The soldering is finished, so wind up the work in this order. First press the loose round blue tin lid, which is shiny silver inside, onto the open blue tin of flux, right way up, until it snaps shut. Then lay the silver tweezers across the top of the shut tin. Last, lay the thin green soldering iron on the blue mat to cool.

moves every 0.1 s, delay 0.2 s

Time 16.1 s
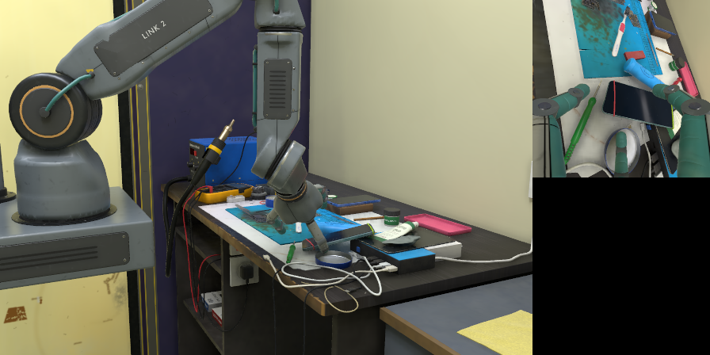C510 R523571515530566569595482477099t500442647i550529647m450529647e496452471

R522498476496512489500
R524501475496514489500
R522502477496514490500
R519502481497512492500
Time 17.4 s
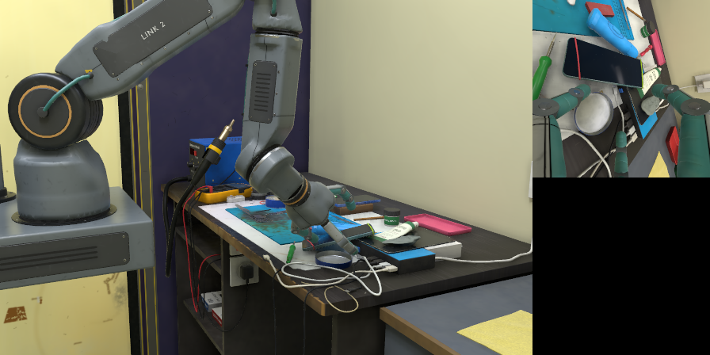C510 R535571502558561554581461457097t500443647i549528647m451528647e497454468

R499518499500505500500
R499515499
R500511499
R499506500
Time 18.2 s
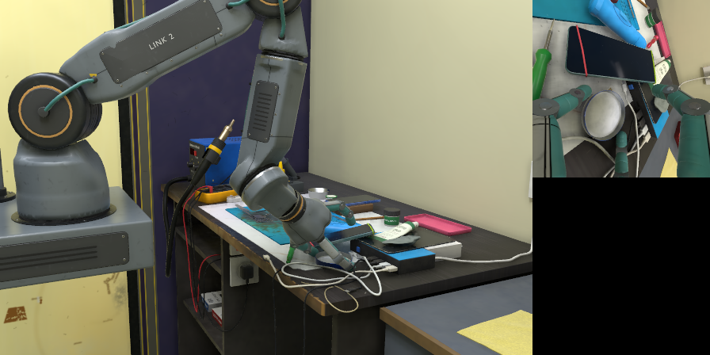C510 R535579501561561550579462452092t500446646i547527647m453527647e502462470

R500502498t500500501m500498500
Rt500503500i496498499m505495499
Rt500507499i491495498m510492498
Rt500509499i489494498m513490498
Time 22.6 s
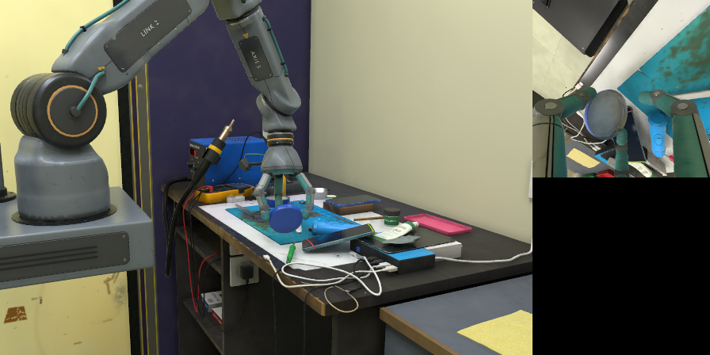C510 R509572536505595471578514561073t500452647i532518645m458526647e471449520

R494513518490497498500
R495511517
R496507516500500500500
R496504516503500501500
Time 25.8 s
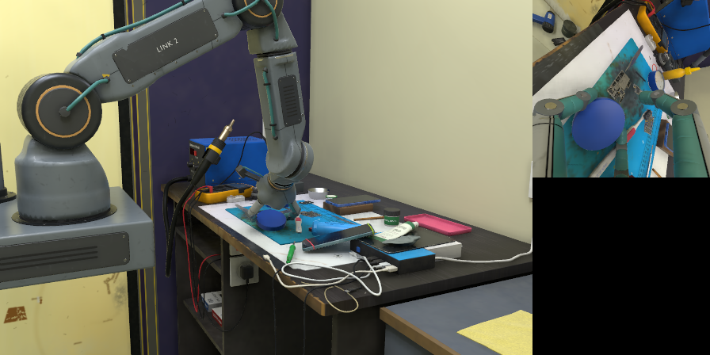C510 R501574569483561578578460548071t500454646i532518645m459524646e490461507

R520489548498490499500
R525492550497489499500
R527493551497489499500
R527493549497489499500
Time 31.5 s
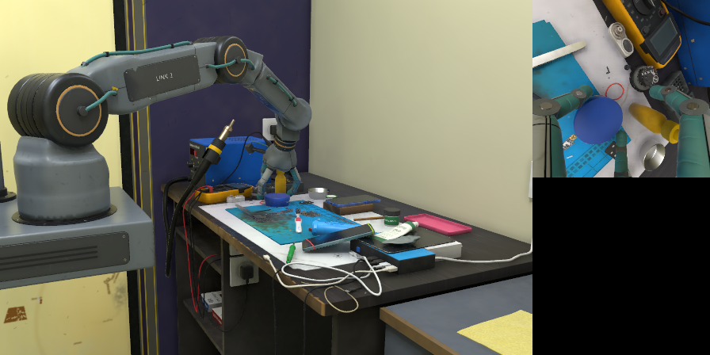C510 R504573625478588543557476578086t500449646i544525647m455526646e474486541

R505493492495500497500t500511491i488493489m513493488
R505496492495500498500t500512490i489494490m511494489
R504498494496500498500t500508496i500500501m500500501
R502502495497500499500t500500501i499500501m501499502
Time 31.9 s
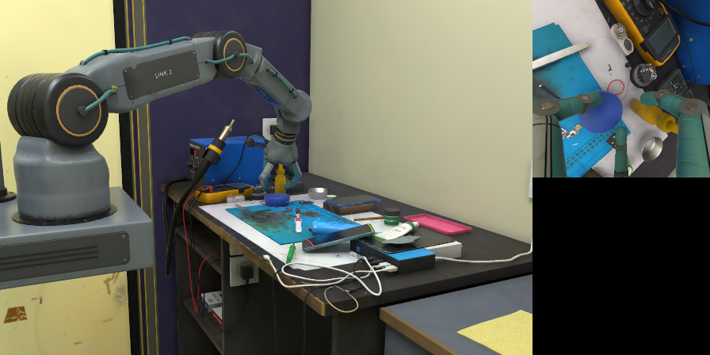C510 R506571623481590538557479580052t500465638i529516636m471517637e473484541

R501503497t500497502i499499498m502498498
R500504498t500497498i498499496m502499495
R500504499t500502496i499499497m501499496
R500505499t500504497i499499499m502499499
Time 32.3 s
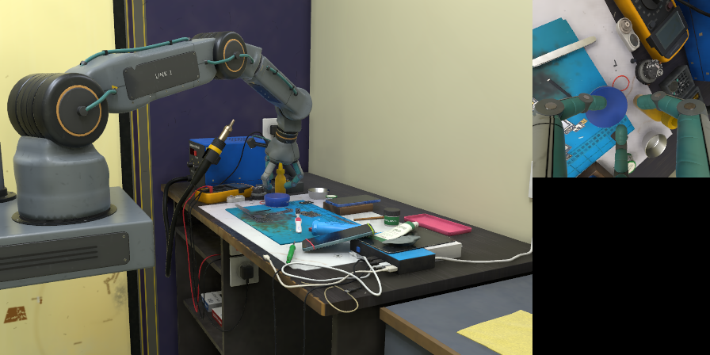C510 R507572622482592535556481580045t500467636i526515634m474515634e474485541

R499505499
R499505499
R499505499t500498500i498499499m502499499
R500505499t500501500i499500500m500500499
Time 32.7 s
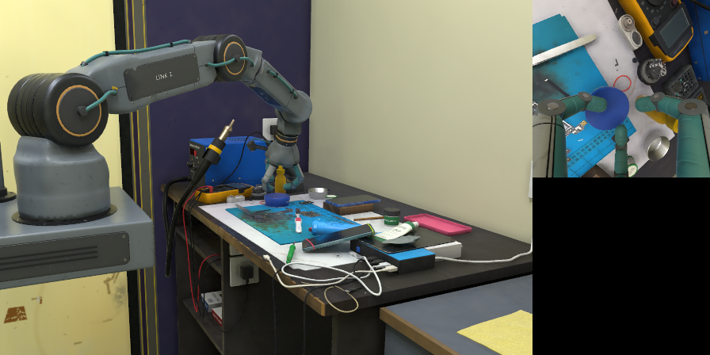C510 R507574622482592535556481580041t500471633i525514633m475514633e474487541

R500505499
R500505498
R500505498
R500506499
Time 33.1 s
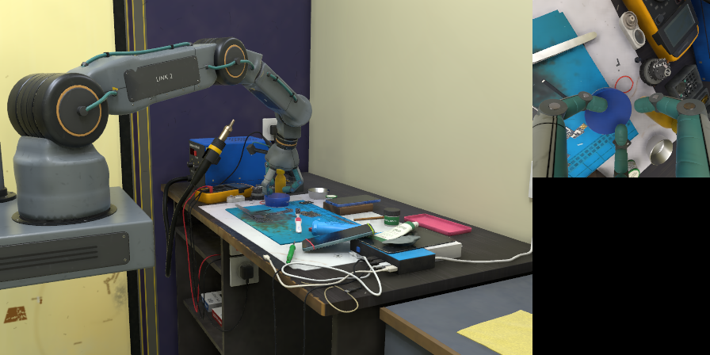C510 R506576622482592535556481580040t500472633i524514633m476514632e474488542

R500506499
R500507499m500500501
R500509499
R500510499
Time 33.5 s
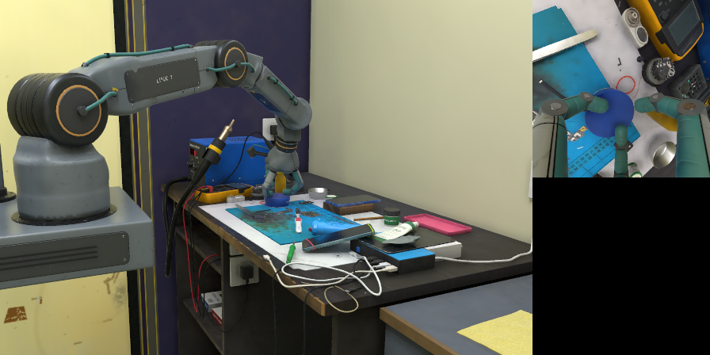C510 R506578622482592535557481580040t500472632i524514633m476514632e474489542

R500511499t500499502
Rm499499502
Rt500498503
R499511500m498499503
Rm498498503
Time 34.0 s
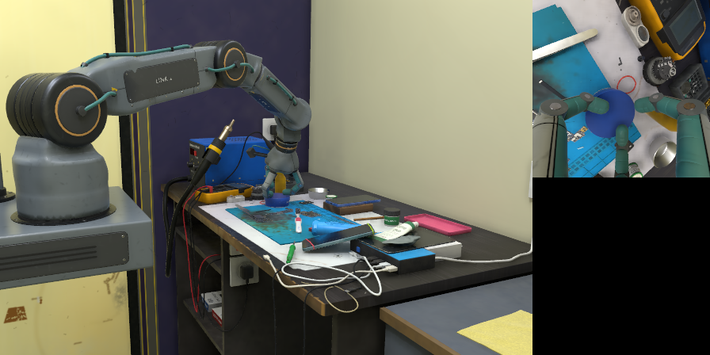C510 R507578621483592535557481580039t500473631i524514633m477515631e474490542

Rt500497504
Rm497498503
Rm497498504
R499510500t500493505i503501500m494499504
R499506499m493500504
R499502499500499500500t500492505m492500504
R496497497500498500500t500491505m491501504
R493492495498497499500t500491504m491501503
R487492490496494497500t500492503m492501502
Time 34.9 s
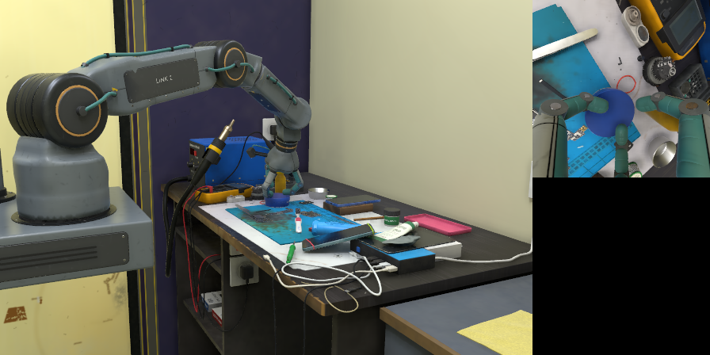C510 R507578622483592534556481581042t500472633i527515633m476514633e474489542

R481492486494491494500t500498500i499500499m496501501
R475495482492488493500t500506497i496498498m505500498
R473496480490486492500t500508496i495497498m508499497
R471498479489485491500t500503498i499500500m503501500
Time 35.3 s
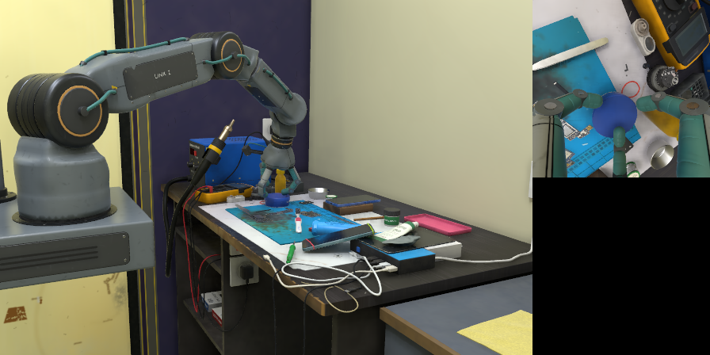C510 R501575617485595526547483587050t500465635i526515632m469516635e470481542

R471498478489485491500t500502499i498499500m503499500
R471499478489485491500t500499500i504502502m499501499
R473499479489486492500i503502501m500500498
R475499482490488493500
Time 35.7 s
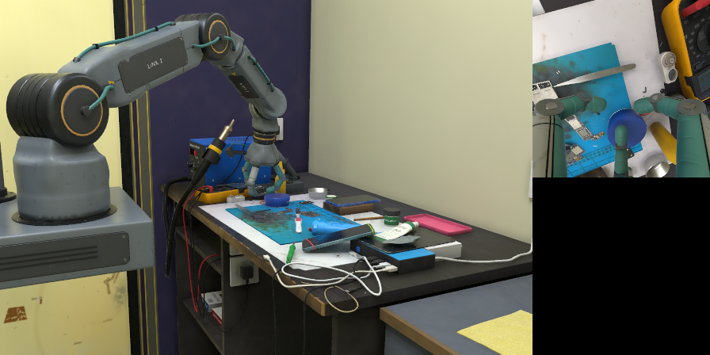C510 R492575610491599513531490595042t500470633i524514631m473515634e462472544

R479499485492490494500
R487499490495494496500
R494499495497497498500
hold
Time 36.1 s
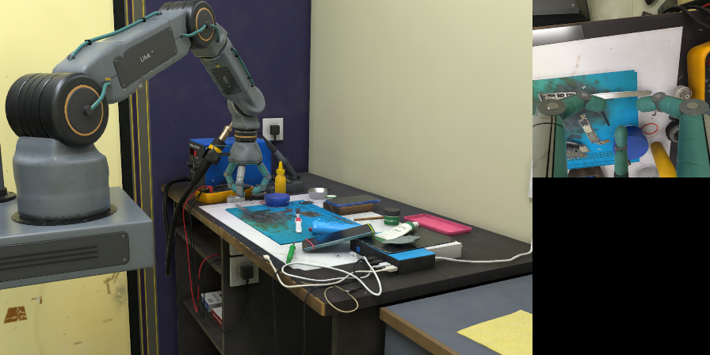C510 R483576604499600501515499599045t500469633i527516632m473515632e455467545

R500499499
hold
hold
hold
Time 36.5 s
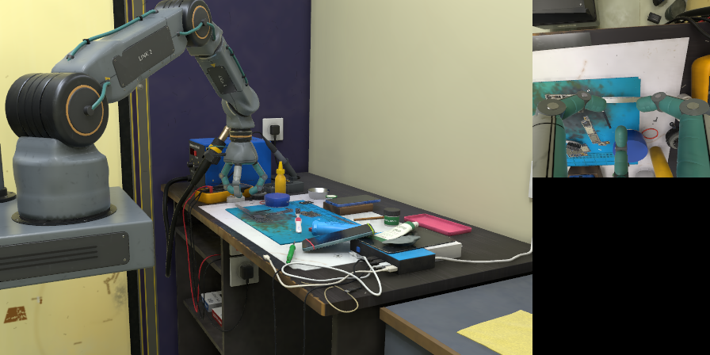C510 R483576603500600500514500599046t500469633i527516632m473515632e455468545

R500507499
R499515499
R499522499
R499523499
R500518499
R500512499
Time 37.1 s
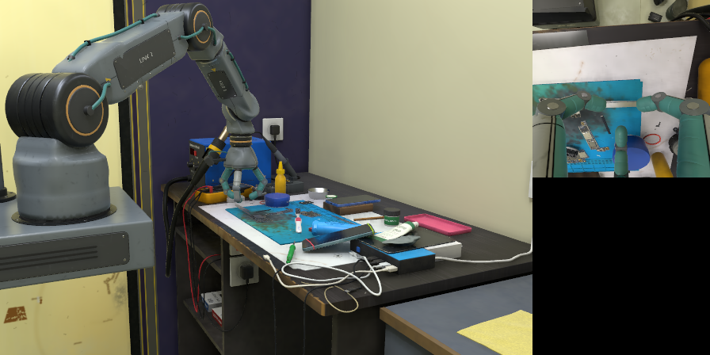C510 R483581603500600500514500599046t500469633i527516632m473515632e456472547

R500506499
hold
hold
hold
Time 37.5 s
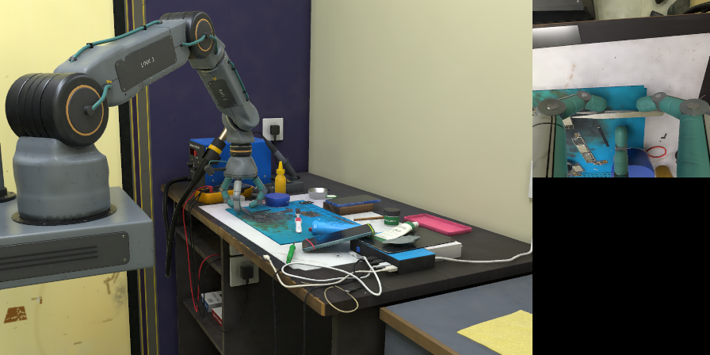C510 R483586603500600500514500599046t500469633i527516632m473515632e456474548

Rt500503500i496497500m504498500
hold
Rt500504500i496497500m504498500
Rt500505500i496498500m504498500
Rt500505500i496498500m504497500
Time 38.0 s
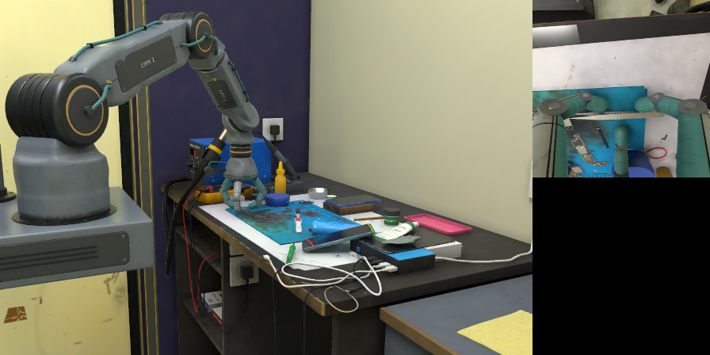C510 R483586603500600500514500599039t500472633i524513633m476514632e456474548

Rt500504500i496498500m504497500
Rt500503500i496498500m504497500
Rt500503500i496498500m504498500
Rt500503500i496498500m504498500
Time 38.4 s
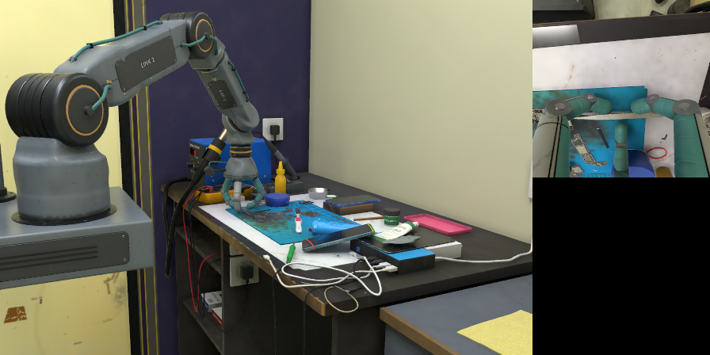C510 R483586603500600500514500599028t500477633i519511633m481511632e456474548

Rt500504500i496498500m504498500
Rt500504500i496498500m504498500
Rt500504500i496497500m504498500
Rt500504500i496497500m504498500
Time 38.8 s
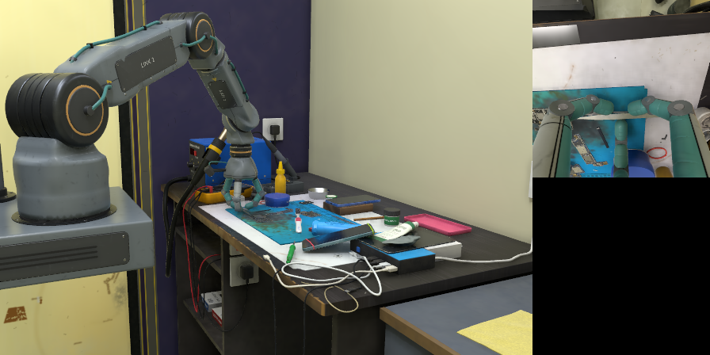C510 R483586603500600500514500599018t500482633i514508633m485508633e456474548

Rt500504500i496497500m504498500
Rt500505500i495498500m500500499
Rt500505500i495498500
Rt500505500i495498500m499500500
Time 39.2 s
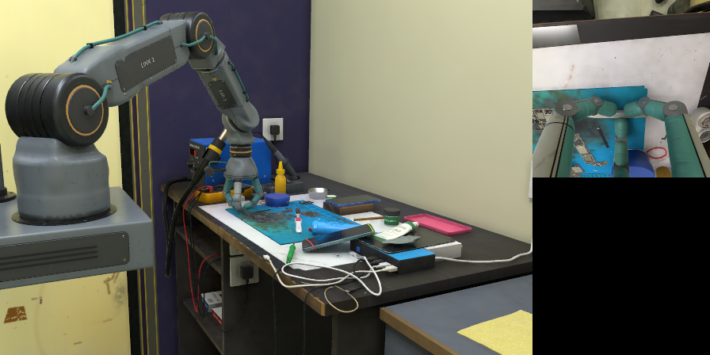C510 R483586603500600500514500599011t500486633i511506633m488507633e456474548

Rt500505500i495497500
Rt500505499
R500500499t500501499i499499499m501500499
Rt500502497i496498496m504498497
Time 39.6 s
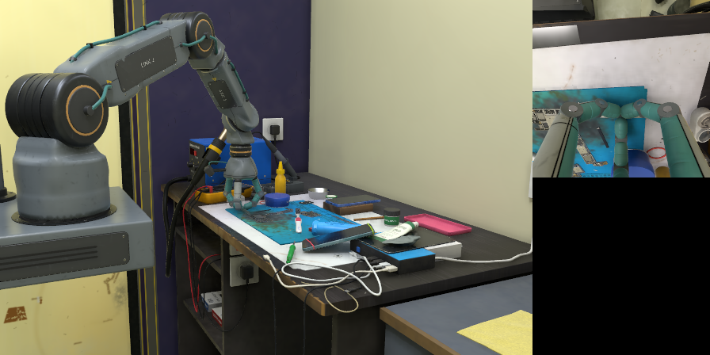C510 R483586603500600500514500599005t500491633i506503634m486507633e456474548

Rt500503497i495497495m506497496
R500499499
R500495499
R500490499
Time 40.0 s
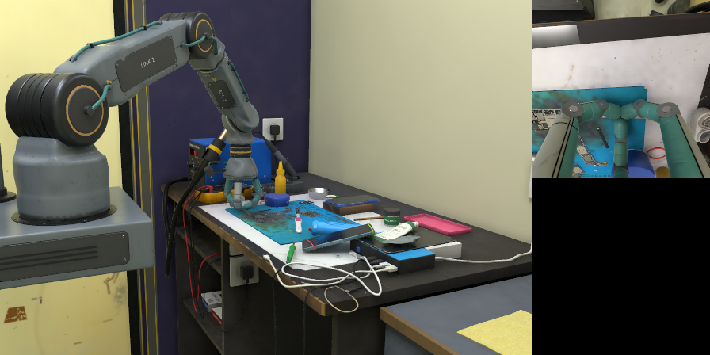C510 R483586603500600500514500599004t500491633i506503633m487507632e456474548

R500482500
R501476501500499500500
R506475503501498500500
R513479507501497500500
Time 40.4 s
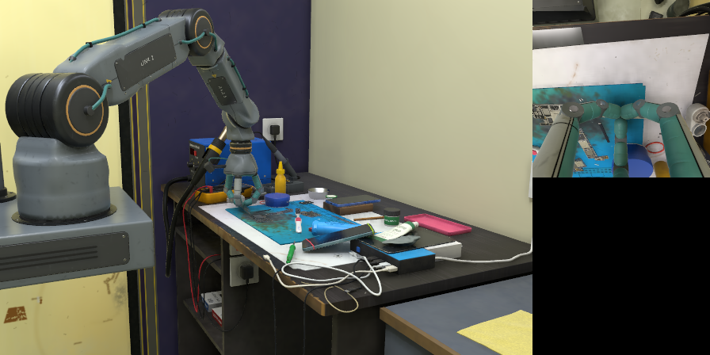C510 R483581604500600500514500599004t500492633i506503633m487507632e455471547

R522486512501495500500
R529493516500493499500
R533498518500492499500
R534500519501492499500
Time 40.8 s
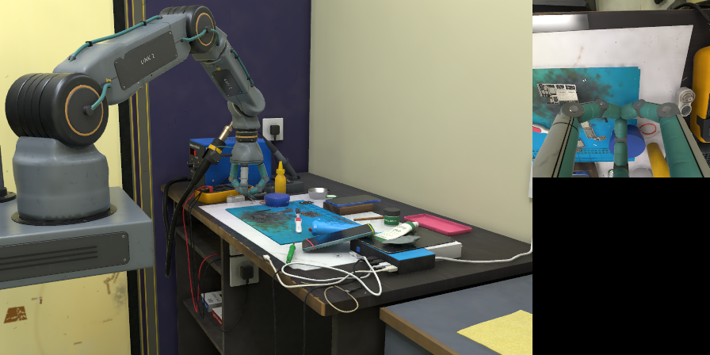C510 R490576607500600501508499600004t500492633i506503633m487507632e458474546

R534500520502492499500
R532500519502493499500
R525503515501494499500
R518505510501496500500
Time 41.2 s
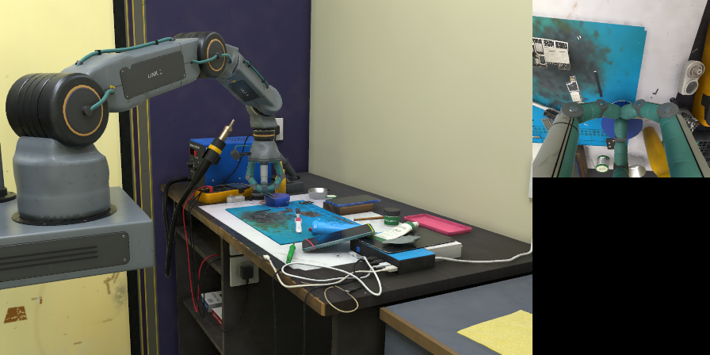C510 R502576615501600502499498600004t500492633i506503633m487507632e464489548

R510507504
R504506501
R501504500
hold
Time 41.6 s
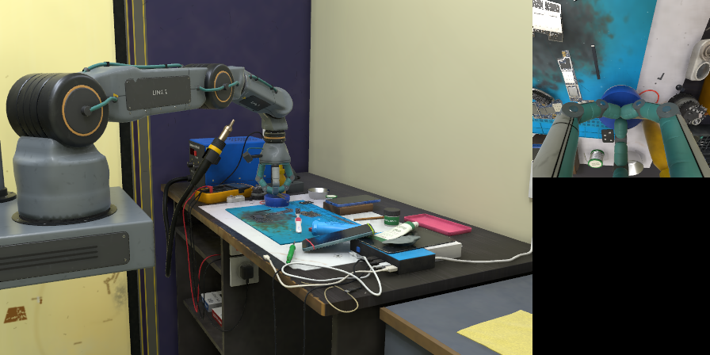C510 R506579617501600502495498600004t500492632i506503633m487507632e466502549

Rt500499499i499500498m502499498
Rt500492500i507504499m497502499
Rt500487502i512507500m494504500
Rt500487502i513508501m493504501
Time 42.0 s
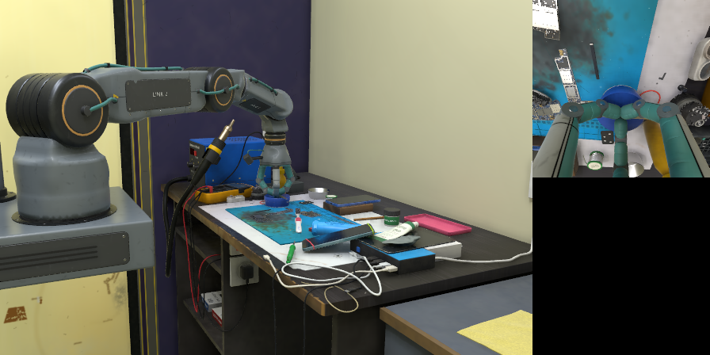C510 R507579618501600502495498600005t500490632i507504632m487507632e466503549

Rt500493500m494504501
Rt500496500i504502501m498502501
Rt500498499
Rt500500499
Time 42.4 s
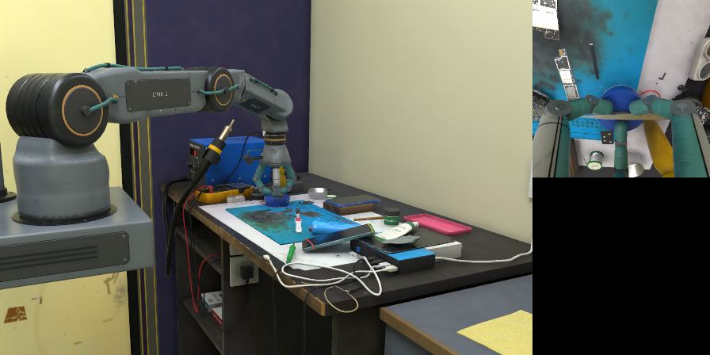C510 R507579618501600502495498600029t500478633i519511633m480511633e466503549

Rt500501500
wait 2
R500493498
R500488496501500500500
R501484489504501502500
R502483481507503504500t500497500i502502500m498501500
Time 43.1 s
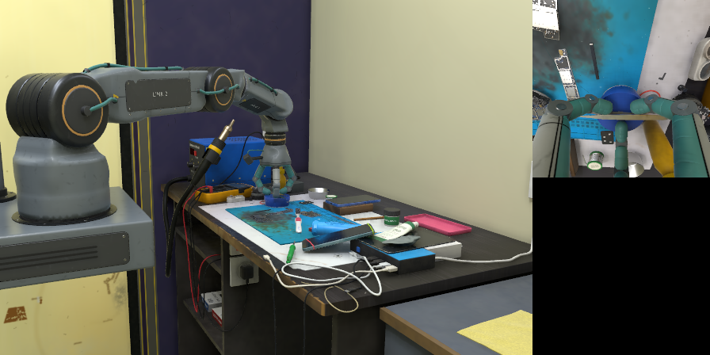C510 R507578617501600502495498600028t500478633i519511633m481512633e466500549

R502484469511505507500
R502486461514507509500
R502489454517508510500
R503490452518508510500
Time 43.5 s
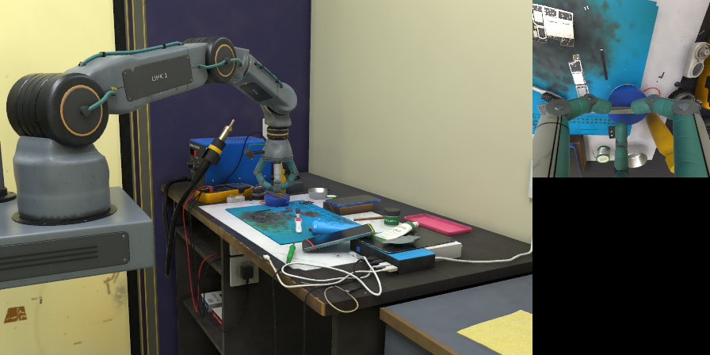C510 R507573611496599512499488599032t500476633i521512633m479512633e470478541

R503491450518508510500
R503491450517508511500
R503491450517508511500
R503492451518508511500
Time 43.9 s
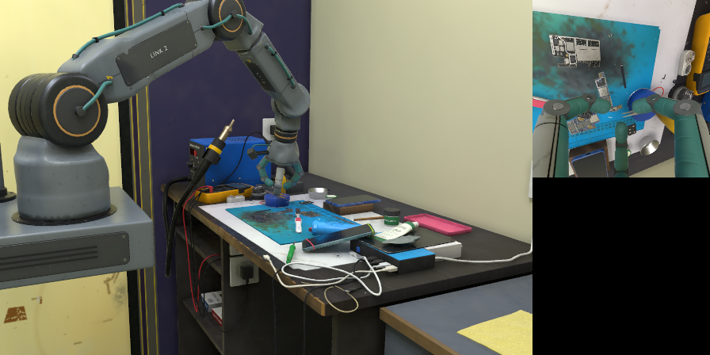C510 R508569593485592537513465593033t500475633i521513633m479513633e476461526

R503492452518508511500
R503492453517508511500
R503492453515508509500
R502494453511508508500
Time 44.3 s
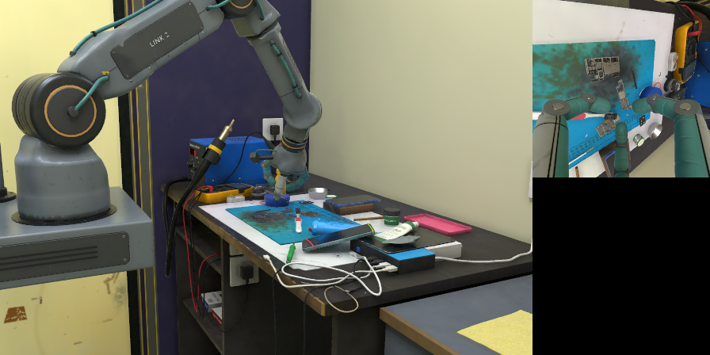C510 R509567578479581555526451583033t500475633i521513633m479513633e483455512

R502497454503508505500
R502501455495508502500
R501503456487507499500
R501505456483507498500
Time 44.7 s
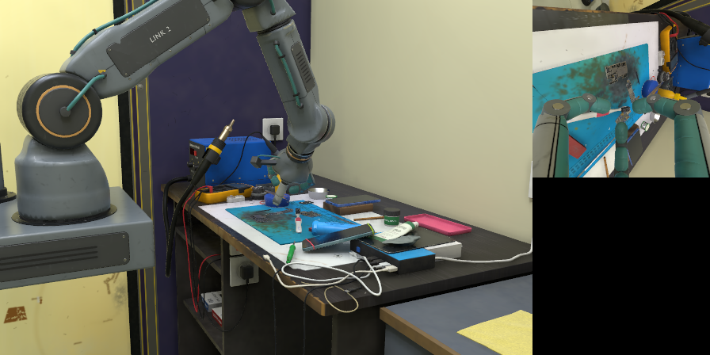C510 R510565560480574564540446574033t500475633i521513633m479513633e487451501

R501506456480508497500
R502506456479508497500
R502506456478508497500
R502506456478508497500
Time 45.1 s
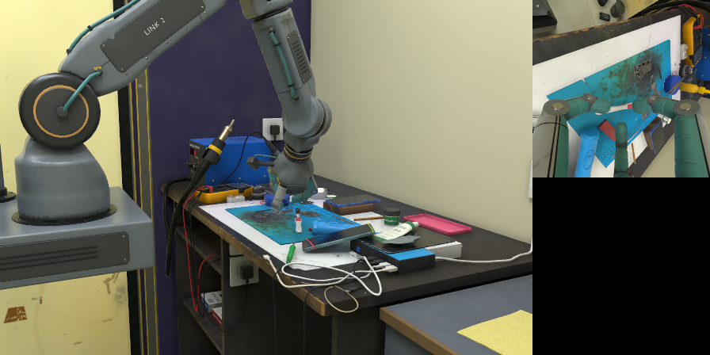C510 R510568546486585551545459579033t500475633i521513633m479513633e483445497

R502507456478508496500
R502507457478508496500
R502507458479507496500
R503506460480507496500
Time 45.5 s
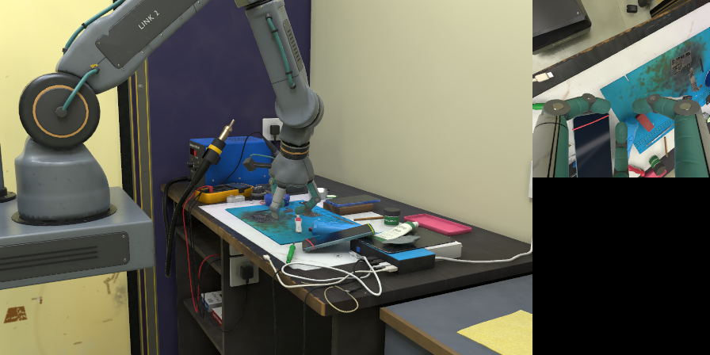C510 R511571529493596529552479583033t500475633i521513633m479513633e481441495

R503506465482506497500
R503504471485506497500
R502503482490504498500
hold
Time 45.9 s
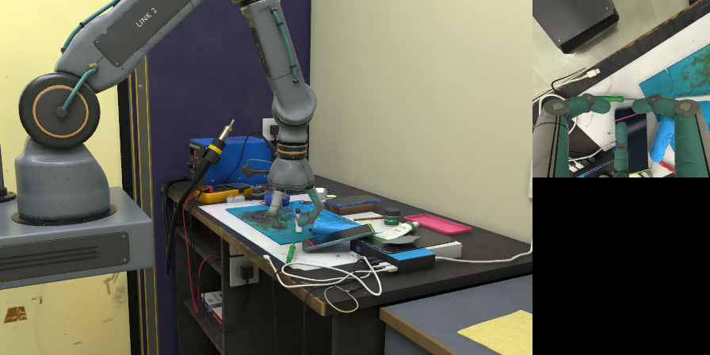C510 R512573514499600505559497581033t500475633i521513633m479513633e480441495

R500500498
hold
hold
hold
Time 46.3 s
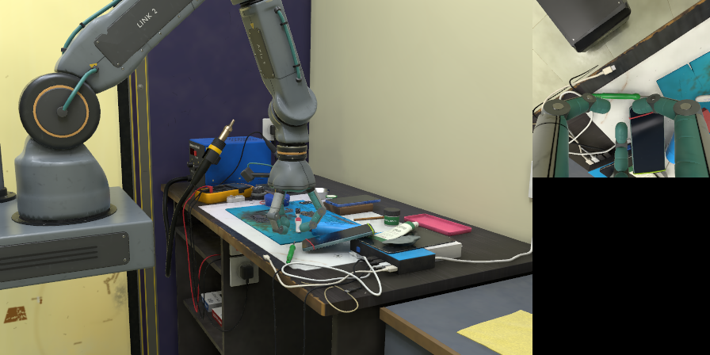C510 R513574511500600500561500580033t500475633i521513633m479513633e480441495

hold
R500500500
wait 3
R498507499500501500500
R497515498500502500500
R496523497500503500500
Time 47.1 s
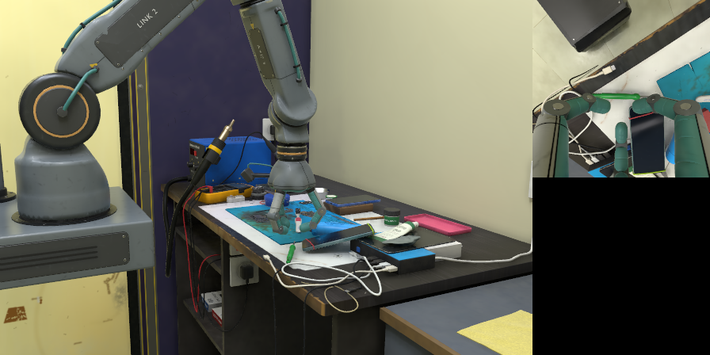C510 R513574512500600500561500580033t500475633i521513633m479513633e480442496

R497525497500503500500
R497523497
R498518498500502500500
R499512498
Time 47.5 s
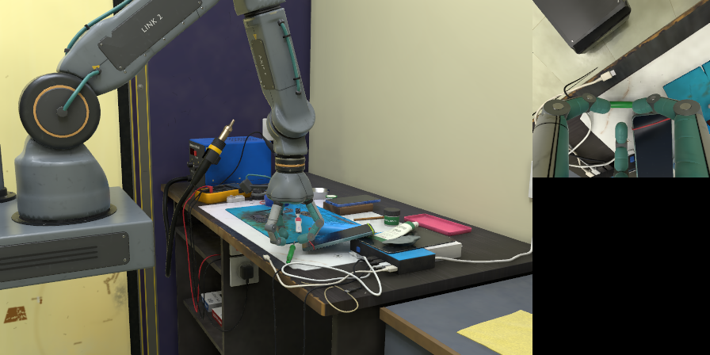C510 R512582511500600500563500577033t500475633i521513633m479513633e485447498

R500508499
hold
hold
hold
